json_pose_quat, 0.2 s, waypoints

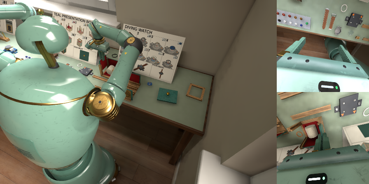R 538 52 121, 0 0 -100, -1 100 0, 4. L 377 348 209, 0 0 -100, 0 -100 0, 110. Base. Camera -121 -505 749, 60 26 -76, 42 -91 2
{"right": {"position": [0.538, 0.052, 0.121], "rotation": [0.002, 0.006, -1.000, 0.000], "gripper": 0.004}, "left": {"position": [0.377, 0.348, 0.209], "rotation": [0.000, -1.000, -0.001, 0.000], "gripper": 0.110}, "base": [0.000, 0.000, 0.000]}

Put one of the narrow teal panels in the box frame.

{"right": {"position": [0.538, 0.052, 0.100], "gripper": 0.000}}
